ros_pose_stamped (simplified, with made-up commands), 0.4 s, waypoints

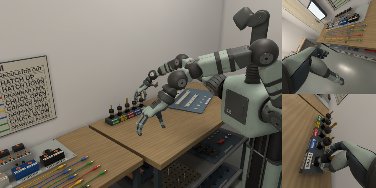R 346 -709 944, 1 1 -100, 100 -9 1, 37, tips 13 14 104, 20 63 105, 5 64 105, -8 34 55. L 570 71 1155, 0 0 -100, -100 0 0, 81, tips 13 10 103, 18 -89 104, 3 -89 105, -11 -90 102. Base. Camera 848 796 1579, -30 -89 -35, -94 33 -3
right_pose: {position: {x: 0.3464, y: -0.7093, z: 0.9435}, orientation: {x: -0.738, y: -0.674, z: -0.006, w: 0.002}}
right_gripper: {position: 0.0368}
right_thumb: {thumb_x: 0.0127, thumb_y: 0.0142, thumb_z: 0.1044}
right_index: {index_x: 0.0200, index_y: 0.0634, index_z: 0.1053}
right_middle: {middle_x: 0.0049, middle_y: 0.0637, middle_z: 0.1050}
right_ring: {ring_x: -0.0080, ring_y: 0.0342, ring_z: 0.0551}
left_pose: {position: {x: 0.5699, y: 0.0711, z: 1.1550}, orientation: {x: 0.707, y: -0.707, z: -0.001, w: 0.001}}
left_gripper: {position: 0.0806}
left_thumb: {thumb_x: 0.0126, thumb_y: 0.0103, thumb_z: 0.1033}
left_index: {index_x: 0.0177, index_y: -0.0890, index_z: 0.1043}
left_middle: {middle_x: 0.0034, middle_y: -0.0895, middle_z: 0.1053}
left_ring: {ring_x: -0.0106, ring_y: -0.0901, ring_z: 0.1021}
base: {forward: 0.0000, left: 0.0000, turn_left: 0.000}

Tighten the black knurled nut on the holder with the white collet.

right_pose: {position: {x: 0.3431, y: -0.7117, z: 0.9423}, orientation: {x: -0.655, y: -0.756, z: -0.001, w: 0.001}}
right_gripper: {position: 0.0157}
right_thumb: {thumb_x: 0.0138, thumb_y: 0.0315, thumb_z: 0.1014}
right_index: {index_x: 0.0190, index_y: 0.0543, index_z: 0.1042}
right_middle: {middle_x: 0.0049, middle_y: 0.0547, middle_z: 0.1030}
right_ring: {ring_x: -0.0080, ring_y: 0.0342, ring_z: 0.0531}
left_pose: {position: {x: 0.5698, y: 0.0715, z: 1.1551}, orientation: {x: 0.707, y: -0.707, z: -0.001, w: 0.000}}
